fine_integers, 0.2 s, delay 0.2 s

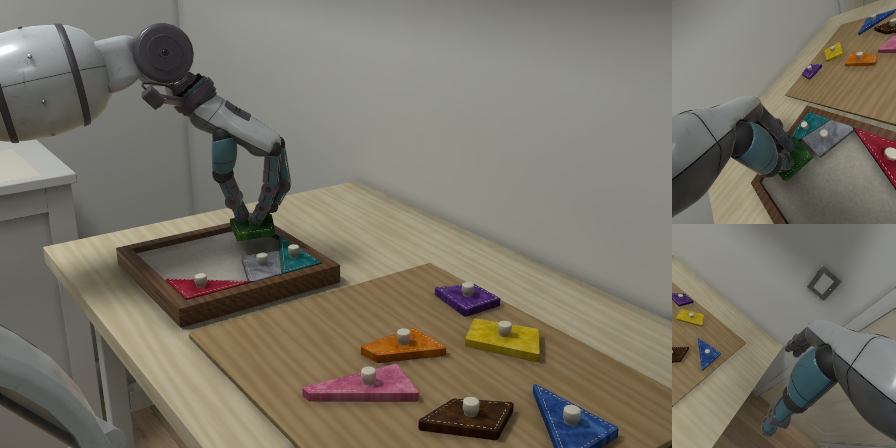R 594 -428 289, 0 0 -100, 99 -17 0, 119, tips 21 -13 152, 30 130 154, 6 130 155. L 855 306 84, 0 0 -100, -65 76 0, 4, tips 21 -44 154, 34 -66 155, 9 -71 155. Base. Camera 60 -452 476, 74 57 -36, 60 -80 -1
59442,-42824,28873,24026,20218,10,11900,2132,-1348,15194,2994,12957,15361,575,13026,15452,85489,30630,8425,-10874,29467,-28,446,2144,-4358,15368,3402,-6620,15464,854,-7069,15492,0,0,0

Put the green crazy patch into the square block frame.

59435,-42852,28890,24027,20215,6,11900,2126,-1344,15195,2996,12954,15362,572,13023,15453,85570,30697,8125,-10873,29447,22,0,2059,-4780,15223,3377,-6523,15433,911,-6758,15305,0,11,-1
